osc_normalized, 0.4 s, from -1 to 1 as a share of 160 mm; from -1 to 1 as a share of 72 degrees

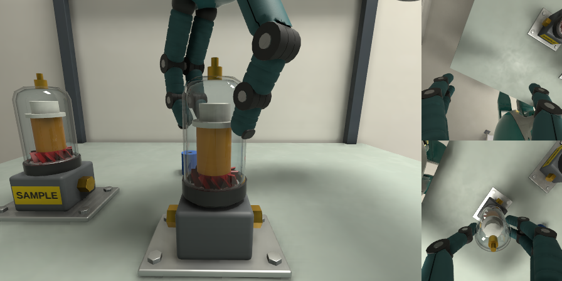R 340 -112 124, 0 1 -100, 97 24 0, 45, tips 0 -31 145, 12 32 146, -12 32 146. L 361 222 153, 0 0 -100, 0 -100 0, 126, tips 0 75 145, 12 -74 147, -12 -74 147. Base. Head -24 12. Camera 184 -38 137, 89 -40 -21, -41 -91 0

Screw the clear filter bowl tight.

[0.000, 0.000, 0.000, 0.000, -0.001, -0.470, 0.51, 0.000, 0.000, 0.000, 0.000, 0.000, 0.000, 0.000, 0.000, 0.000, 0.000, 0.000, 0.000, 0.000, 0.000, 0.000, -1.00, 0.000, 0.000, 0.000, 0.000, 0.000, 0.000, 0.000, 0.000, 0.000, 0.000, 0.000, 0.000, 0.000, 0.000]
